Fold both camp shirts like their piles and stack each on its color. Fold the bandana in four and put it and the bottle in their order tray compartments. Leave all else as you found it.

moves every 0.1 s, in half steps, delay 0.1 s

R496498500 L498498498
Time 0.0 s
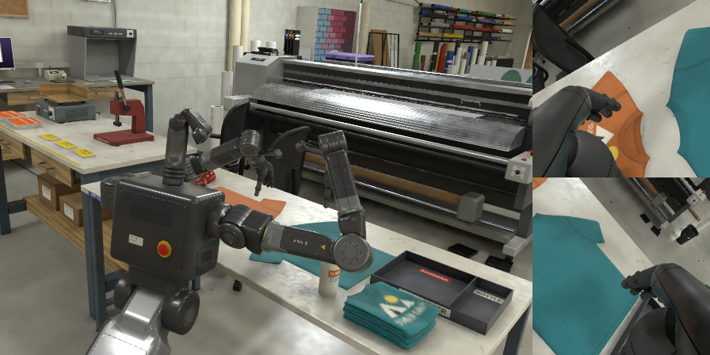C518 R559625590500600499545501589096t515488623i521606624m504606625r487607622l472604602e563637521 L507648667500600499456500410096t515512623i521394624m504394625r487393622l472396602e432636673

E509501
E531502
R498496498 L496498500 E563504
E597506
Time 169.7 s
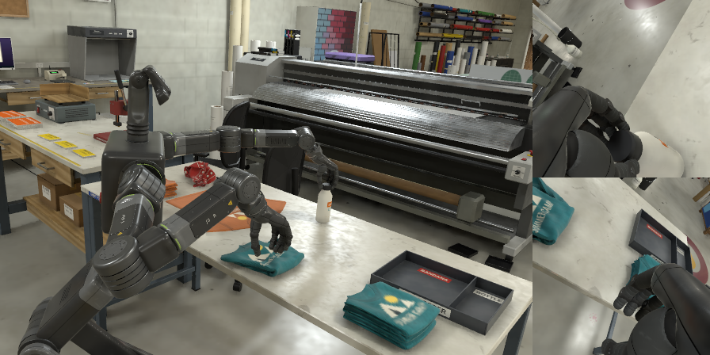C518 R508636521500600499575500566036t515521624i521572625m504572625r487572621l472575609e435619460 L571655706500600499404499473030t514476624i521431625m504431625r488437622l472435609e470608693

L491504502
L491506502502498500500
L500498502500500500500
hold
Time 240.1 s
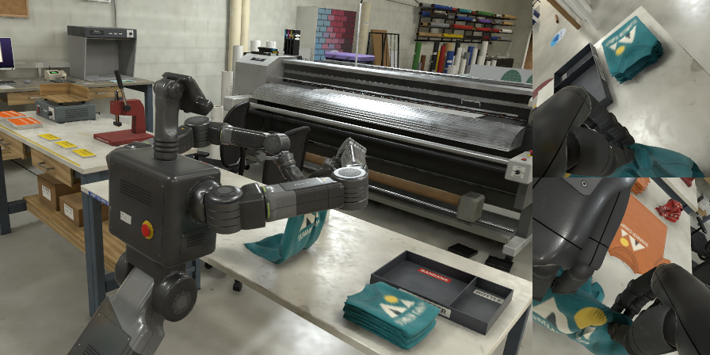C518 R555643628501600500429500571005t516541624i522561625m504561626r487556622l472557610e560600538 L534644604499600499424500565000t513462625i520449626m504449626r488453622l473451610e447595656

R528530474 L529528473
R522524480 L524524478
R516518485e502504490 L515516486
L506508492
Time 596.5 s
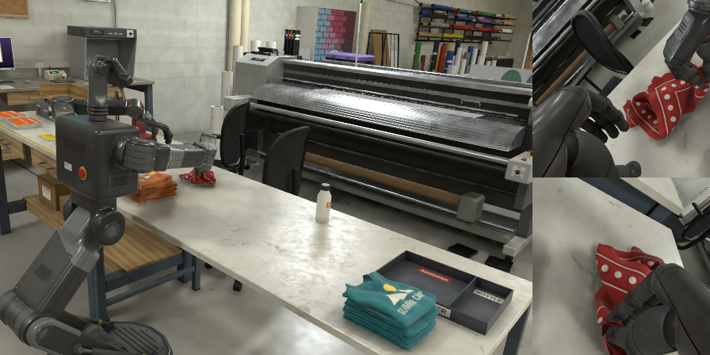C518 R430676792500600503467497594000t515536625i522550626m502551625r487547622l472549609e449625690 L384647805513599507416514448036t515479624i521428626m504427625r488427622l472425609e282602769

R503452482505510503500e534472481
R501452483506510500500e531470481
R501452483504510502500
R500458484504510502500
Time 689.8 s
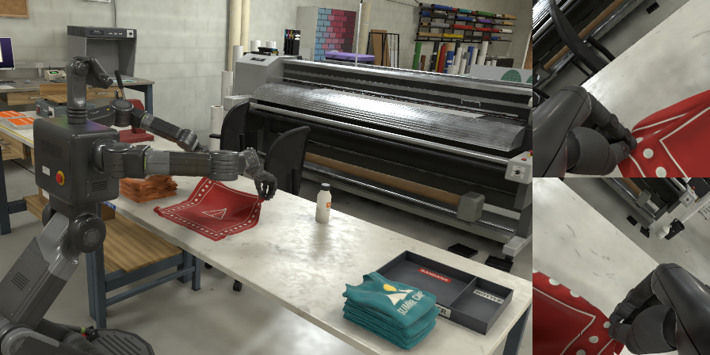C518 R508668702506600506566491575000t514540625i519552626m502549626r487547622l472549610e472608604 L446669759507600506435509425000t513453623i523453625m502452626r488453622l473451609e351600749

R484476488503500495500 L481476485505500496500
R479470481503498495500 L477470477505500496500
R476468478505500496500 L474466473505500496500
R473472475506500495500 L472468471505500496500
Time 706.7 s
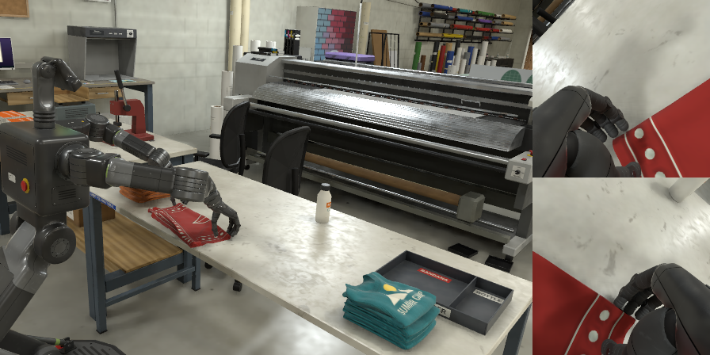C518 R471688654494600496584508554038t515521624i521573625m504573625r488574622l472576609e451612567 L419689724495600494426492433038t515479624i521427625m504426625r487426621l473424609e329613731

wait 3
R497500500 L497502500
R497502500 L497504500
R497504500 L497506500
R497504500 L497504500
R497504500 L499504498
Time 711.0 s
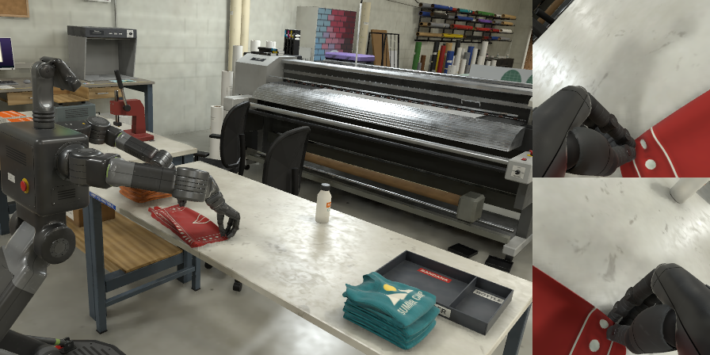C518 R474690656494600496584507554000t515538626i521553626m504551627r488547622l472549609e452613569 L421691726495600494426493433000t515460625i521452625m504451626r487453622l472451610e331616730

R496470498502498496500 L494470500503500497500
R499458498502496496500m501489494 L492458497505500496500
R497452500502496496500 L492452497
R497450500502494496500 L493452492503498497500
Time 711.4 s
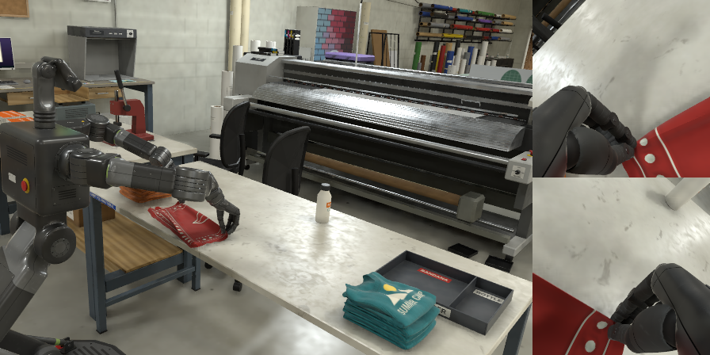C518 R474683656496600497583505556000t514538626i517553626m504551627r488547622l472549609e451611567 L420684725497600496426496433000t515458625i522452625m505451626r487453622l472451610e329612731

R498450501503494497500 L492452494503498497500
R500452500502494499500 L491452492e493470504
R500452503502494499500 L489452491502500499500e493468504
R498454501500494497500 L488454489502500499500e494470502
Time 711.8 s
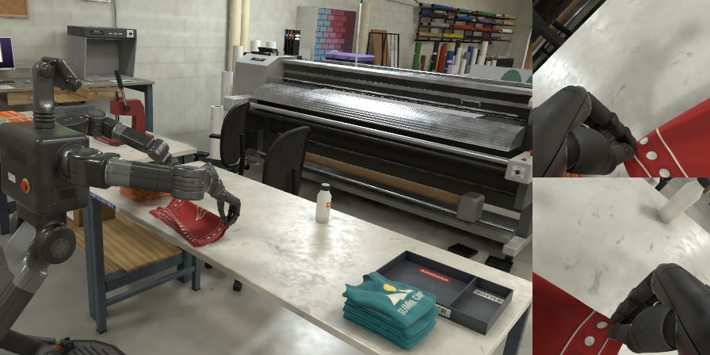C518 R474675656498600498581503559000t514538626i517553626m504551627r488547622l472549609e451609564 L419676724499600498426498432000t515458625i522452625m505451626r487453622l472451610e328607732

R500456503502494496500 L486456491502498499500
R501460502 L489460494
R500470500502496499500 L490470495502498499500
R500480500 L495482497
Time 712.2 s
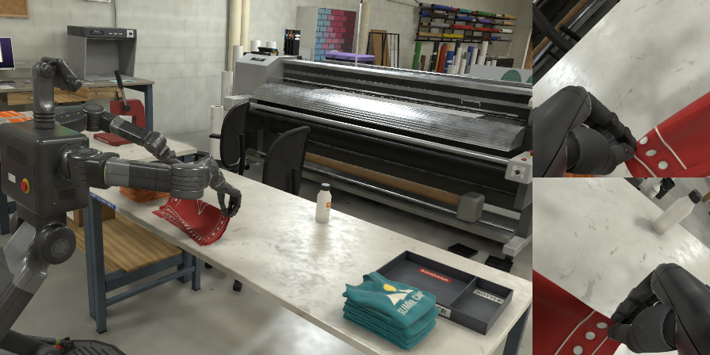C518 R475667656500600499579501561000t514538626i517553626m504551627r488547622l472549609e450608563 L418668722499600499427499431000t515458625i522452625m505451626r487453622l472451610e326603732

L496492498
hold
hold
hold
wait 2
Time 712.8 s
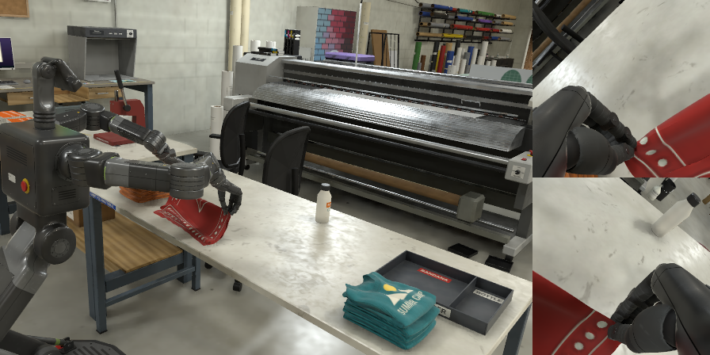C518 R475666656500600499579501562000t514538626i517553626m504551627r488547622l472549609e450607563 L417668722500600499427499431000t515458625i522452625m505451626r487453622l472451610e326602732

hold
hold
hold
hold
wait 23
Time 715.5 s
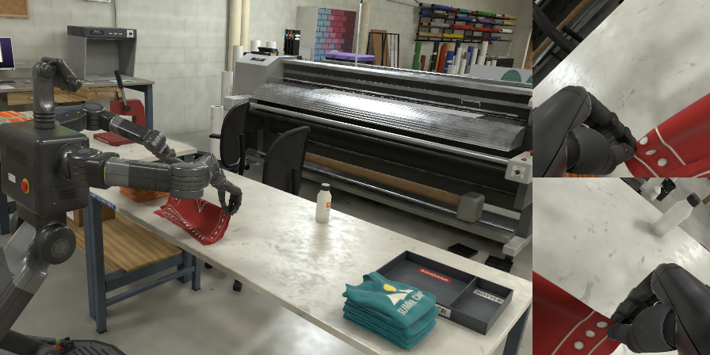C518 R475667656500600499579501562000t514538626i517553626m504551627r488547622l472549609e450607563 L417668722500600499427499431000t515458625i522452625m505451626r487453622l472451610e326602732

hold
hold
hold
hold
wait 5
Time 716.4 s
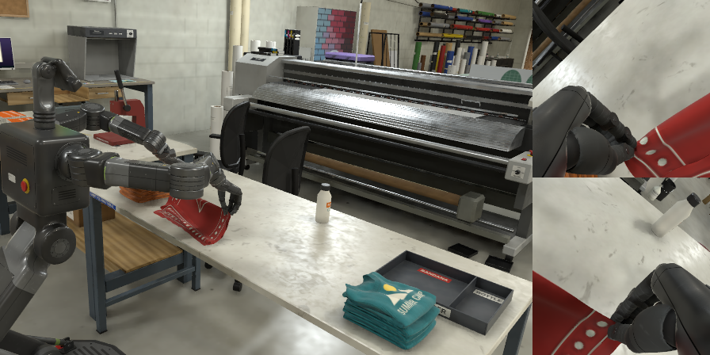C518 R475667656500600499579501562000t514538626i517553626m504551627r488547622l472549609e450607563 L417668722500600499427499431000t515458625i522452625m505451626r487453622l472451610e326602732

hold
hold
hold
hold
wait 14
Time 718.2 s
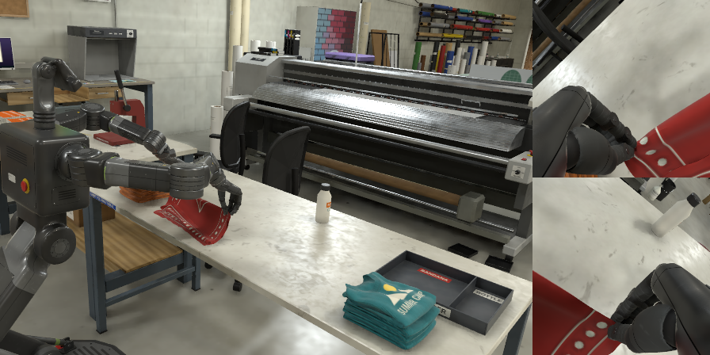C518 R475667656500600499579501562000t514538626i517553626m504551627r488547622l472549609e450607563 L417668722500600499427499431000t515458625i522452625m505451626r487453622l472451610e326602732

hold
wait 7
R497488500502498499500 L496490498500500497500
R499480498 L492480497502500496500
R500466500503496495500 L489466494503498495500
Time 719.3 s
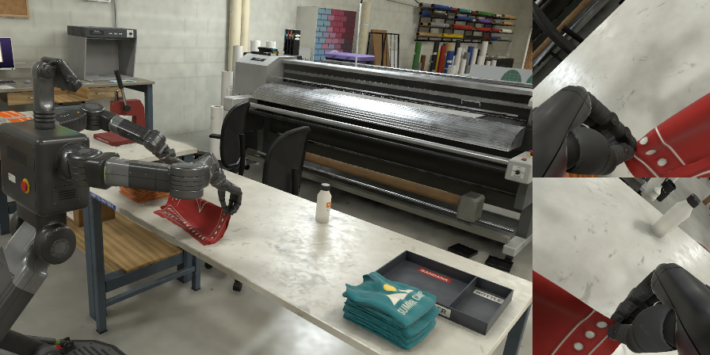C518 R475665656500600500578500563000t514538626i517553626m504551627r488547622l472549609e450607562 L417666722501600499427500431000t515458625i522452625m505451626r487453622l472451610e325602733

R500456503503494495500 L486456491505498496500
R501448504505492493500e496486490 L486450491506496495500
R503448503506492495500e495484488 L485450489506496495500
R503448503506492495500 L486448491505496493500
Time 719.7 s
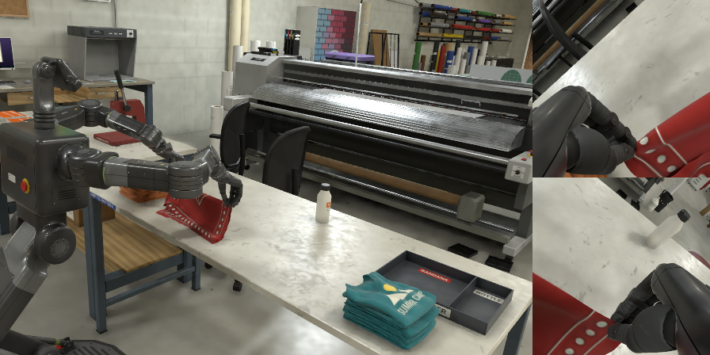C518 R476656657504600503575495566000t514539626i517553626m504551627r488547622l472549609e449605560 L415658720504600503429505430000t515458625i522452625m505451626r487453622l472451610e323597733

R502448506505492493500e499494496 L489448491505496493500e492468497
R502446506506492492500e496494493 L492446497505496493500
R502446506506492492500 L495444497506496495500
R502446506509494492500 L496444498508496493500
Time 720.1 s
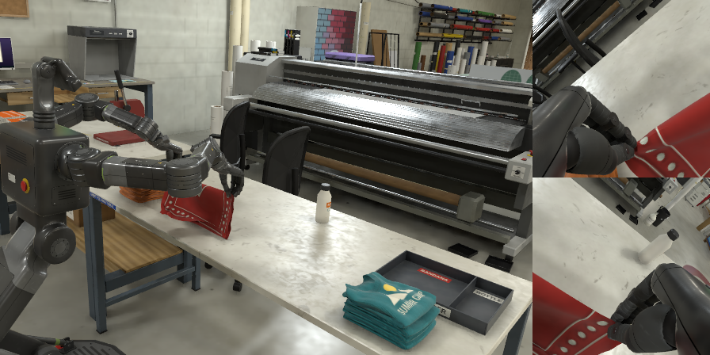C518 R477647658508599507571489569000t514539626i517553626m504551627r488547622l472549609e448604558 L414648719508599507431511428000t515458625i522452625m505451626r487453622l472451610e322591733

R504448507509494492500 L495448497509496492500
R504444510509494492500 L494448500509496492500
R505444512508494491500 L493448501509496492500
R505446512508494491500 L494450500509496492500
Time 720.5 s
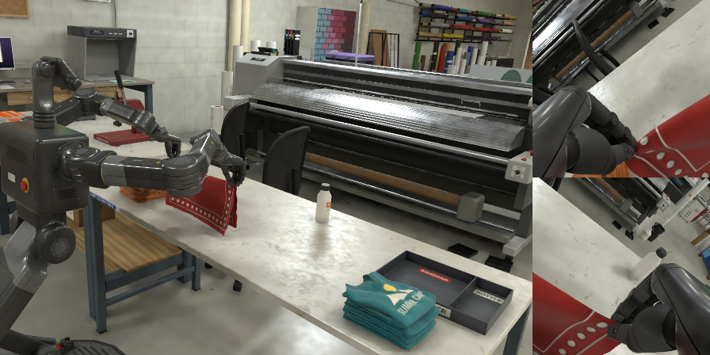C518 R478637660513598513568482571000t514539626i517553626m504551627r488547622l472549609e448602558 L414638719513598513434518427000t515458625i522452625m505451626r487453622l472451610e321586732

R505452509508494493500 L494454500508496493500
R504460507506496495500 L496462498506498495500
R503470503505496496500 L496472498505498496500e496482495
R500482503 L497484500
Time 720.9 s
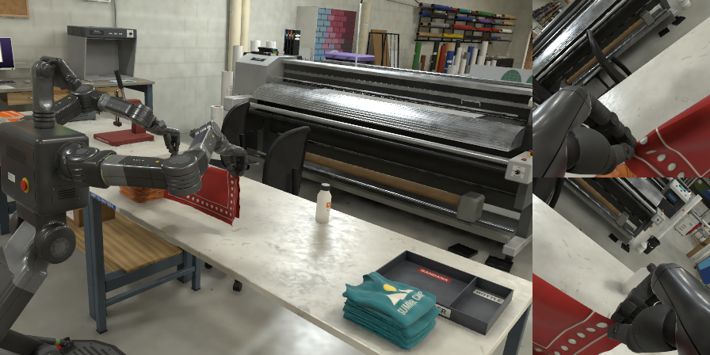C518 R480629662516597517565476573000t514539626i517553626m504551627r488547622l472549609e448602558 L414631719516597517436524427000t515458625i523452625m505452626r487453622l472451610e320583731

hold
hold
hold
hold
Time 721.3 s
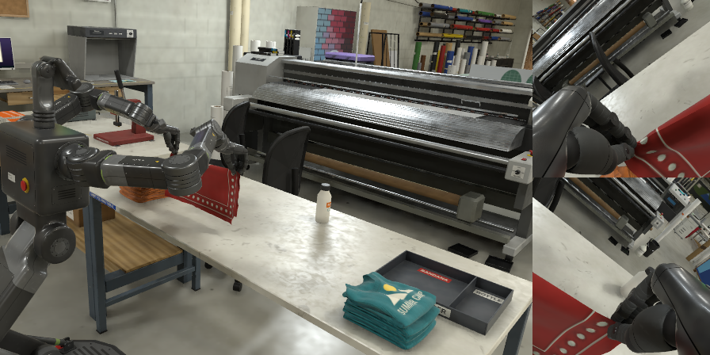C518 R480629662516597518564476573000t514539626i517553626m504551627r488547622l472549609e448601558 L414630720517597518436524427000t515458625i523452625m505452626r487453622l472451610e320582731

hold
hold
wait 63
R489500494 L489498494
R481504485498500501500 L483502486497500500500
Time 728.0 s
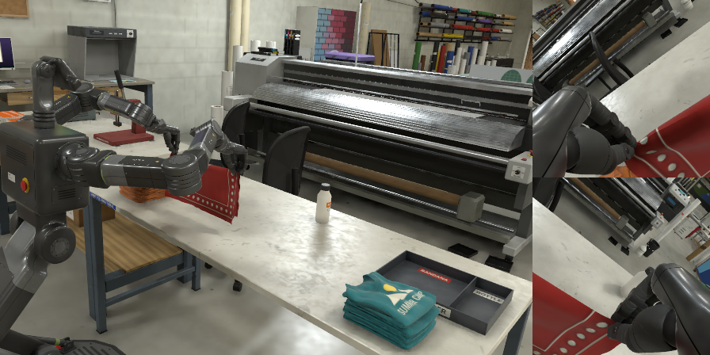C518 R480629662516597518564476573000t514539626i517553626m504551627r488547622l472549609e448602557 L413630719517597518436524427000t515458625i523452625m505452626r487453622l472451610e320582731

R472510474495502504500 L476506476494500502500
R469514471494502505500 L474510473494500505500
R471520472492500507500 L474516473492502507500
R476524478492500507500 L477522477492502507500
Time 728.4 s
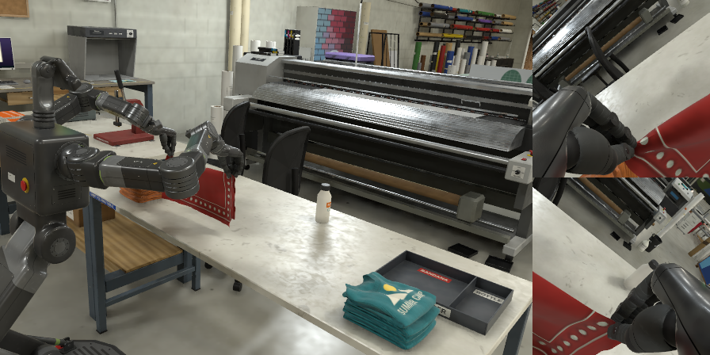C518 R475632657514598515565480573000t514539626i517553626m504551627r488547622l472549609e446603554 L409633714514598514436520426000t515458625i523452625m505451626r487453622l472451610e319583731

R484530488491500508500 L484530488491500508500
R492534497491500508500 L492532494492500509500e507508499
R501536504491500508500e503498513 L503536503492500509500
R507536508491500505500e506494516 L509538511492500507500
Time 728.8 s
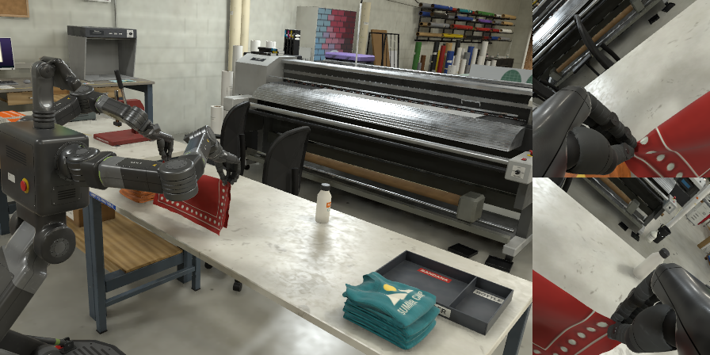C518 R473639655508599509566488574000t514539626i517553626m504551627r488547622l472549609e447604554 L408639712509599509434512426000t515458625i523452625m505451626r487453622l472451610e320585732

R513530515493500504500 L514532517493500504500
R517528520495500504500 L516528521495500504500
R521520527497500503500 L521520527
R525514532498500501500 L522518531498500501500
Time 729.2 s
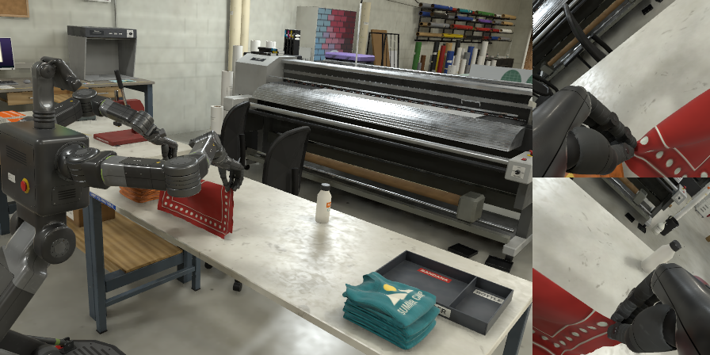C518 R477645659506600505566492574000t514539626i517553626m504551627r488547622l472549609e448603559 L411645716506600505434508425000t515458625i523452625m505451626r487453622l472451610e322589732

R526512533497500503500 L525518534498500501500
R526516533 L525518534497500503500
R525518531498500501500 L525518531
R526522530498500501500 L523520530497500500500
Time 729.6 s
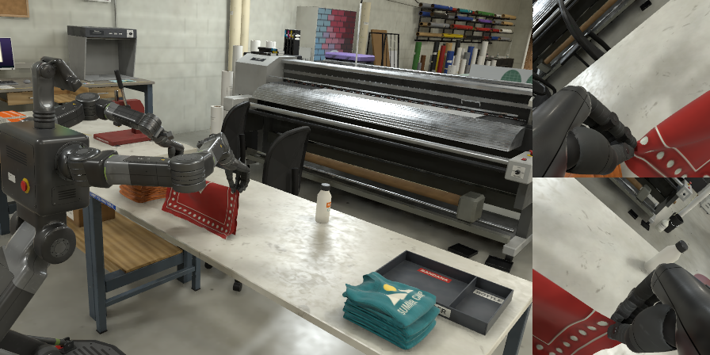C518 R482648665504600504566495575000t514539626i517553626m504551627r488547622l472549609e451603566 L416649723504600503434505425000t515458625i523452625m505451626r487453622l472451610e324593732

R525522529 L524520527497500500500
R523522530498500501500 L525522529498500501500
R521522527498500501500e507498536 L524522527498500501500
R521522524497500500500 L522524528498500501500e519514491
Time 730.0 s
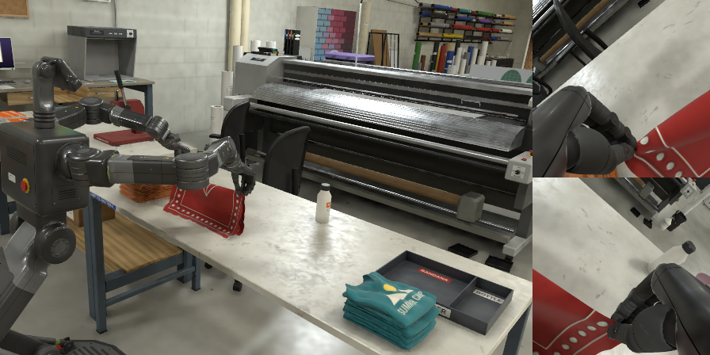C518 R487653671502600502567497575000t514539626i517553626m504551627r488547622l472549609e452603574 L421654728503600502434503425000t515458625i523452625m505451626r487453622l472451610e327597731

R521522524497500500500 L521524527498500501500
R520526523 L521526524
R520530523498500501500 L520530523498500501500
R518530521 L518530524
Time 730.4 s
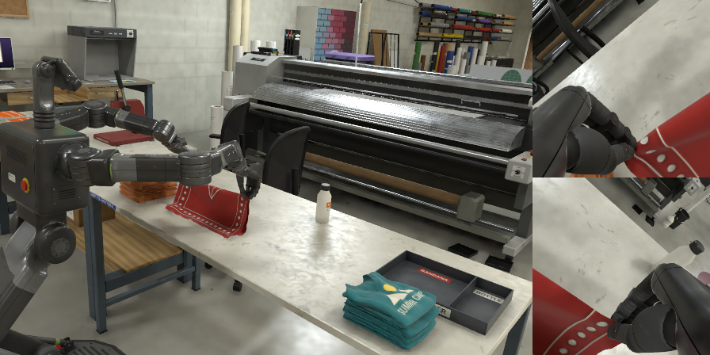C518 R492659675502600500566499575000t514539626i517553626m504551627r488547622l472549609e453604580 L426659733502600501434502425000t515458625i523452625m505451626r487453622l472451610e331600729

R518528524 L517530522
R517530522498500501500 L516532521500500500500
R515530524 L517532520498500501500
R517532522 L518532521
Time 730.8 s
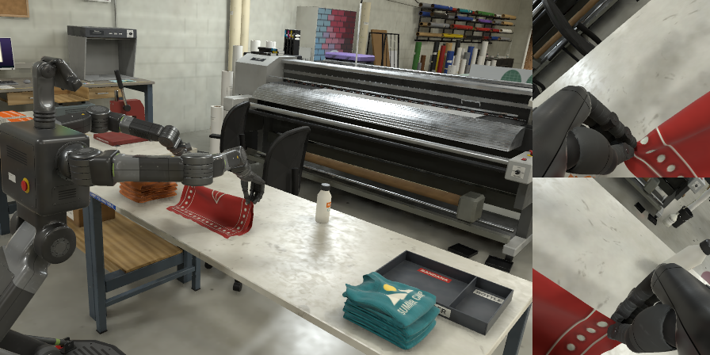C518 R495665680500600500566500575000t514539626i517553626m504551627r488547622l472549609e454606587 L430666737501600500434500425000t515458625i523452625m505451626r487453622l472451610e334605728

R517534522498500501500 L517532520497500500500
R516534521 L517532520497500500500
R516534521497500503500 L516532521497500503500
R516534521 L517532520497500503500
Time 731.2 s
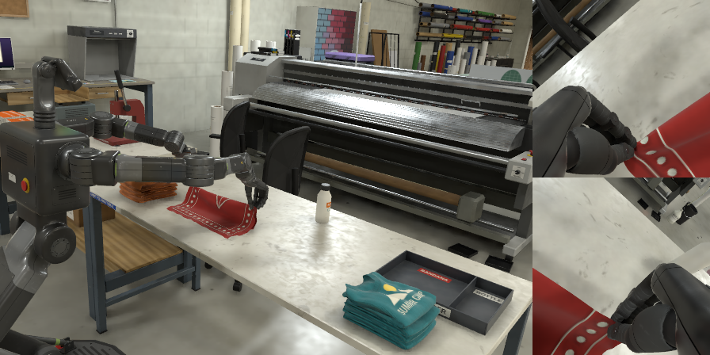C518 R499672684499600498566502575000t514539626i517553626m504551627r488547622l472549609e454610594 L434672741499600498434498425000t515458625i523452625m505451626r487453622l472451610e338610725

R516534521497500503500 L516534521
R513534518 L514536519498500501500
R512532516496500501500 L513538518497500503500
R513532515496500501500 L513536518497500503500
